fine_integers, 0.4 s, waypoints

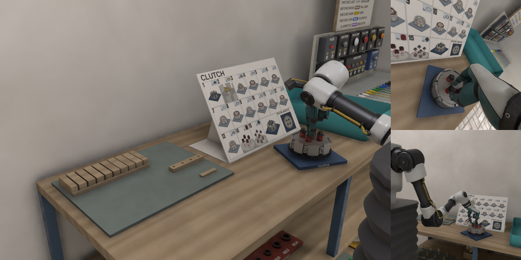R 488 -363 101, 0 0 -100, 63 -78 0, 9, tips 14 30 124, 16 63 125, 7 45 64, -10 42 57, -22 41 52. Base. Camera -14 593 512, 68 -63 -37, -68 -73 -1
48752,-36340,10104,29603,10411,-61,906,1399,2988,12399,1556,6294,12510,680,4494,6367,-1044,4198,5711,-2217,4086,5153,0,0,0

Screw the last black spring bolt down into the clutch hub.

48880,-36284,10037,22433,21973,70,948,1413,2977,12399,1505,6378,12503,584,4376,7242,-941,3905,6412,-2158,3976,5667,9,9,0
